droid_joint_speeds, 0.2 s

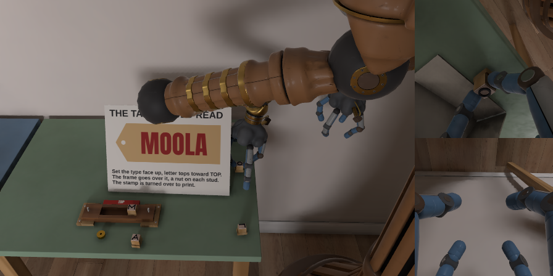R joints 87 54 -134 142 28 -92 59, 366 -210 99, 16 2 -99, 98 13 16, 90, tips 0 -55 179, 54 0 179, 0 55 179, -54 0 179. L joints 36 70 -123 113 55 -85 145, 483 152 39, 2 26 -96, -56 -80 -23, 21, tips 0 21 179, 139 0 163, 0 -19 179, -137 0 165. Torso joints 522. Base. Camera -194 789 973, 61 -45 -66, -61 -79 -3

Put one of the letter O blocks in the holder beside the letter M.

[0.00, 0.00, 0.01, 0.01, 0.01, -0.01, 0.00, 0.54, 0.000, 0.000, 0.000, 0.000, 0.000, 0.000, 0.000, 0.000, 0.000, 0.000, 0.000, 0.000, -0.12, 0.06, 0.08, 0.04, 0.11, -0.05, 0.09, 0.97, 0.000, 0.000, 0.000, -0.021, 0.001, 0.012, 0.000, 0.000, 0.000, 0.009, 0.000, 0.007, -0.006, 0.000, 0.000, 0.00]
